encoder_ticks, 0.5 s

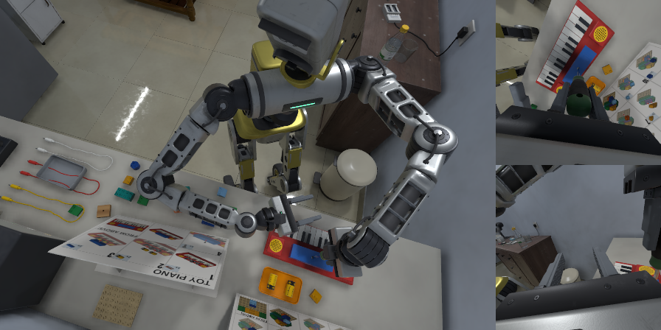R joints 41 53 -61 114 144 -36 95, 367 -18 216, 0 100 -6, 100 0 0, 54. L joints 105 2 -105 64 -70 84 136, 504 -22 219, 0 0 -100, 97 -22 0, 33. Torso joints 404. Base. Camera 478 -294 937, -37 16 -92, 27 96 6
2516,2649,1356,3349,3688,1633,3127,54,3246,2073,848,2775,1257,3002,3591,33,404,0,0,2048

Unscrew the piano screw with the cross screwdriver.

2516,2649,1356,3349,3688,1634,3127,54,3257,2074,878,2767,1251,3036,3388,23,404,0,0,2048
